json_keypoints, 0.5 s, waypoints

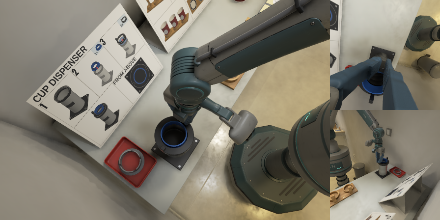R 412 395 179, 0 0 -100, -96 -27 0, 10. Base. Camera 278 534 755, 32 -17 -93, -63 -77 -7
{"arm": {"points": [411.9, 394.6, 298.9, 426.3, 398.7, 178.9, 396.9, 390.7, 179.0]}, "base": [0.0, 0.0, 0.000]}

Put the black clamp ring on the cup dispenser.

{"arm": {"points": [381.3, 399.2, 298.5, 391.9, 396.7, 178.6, 372.4, 401.3, 178.4]}}
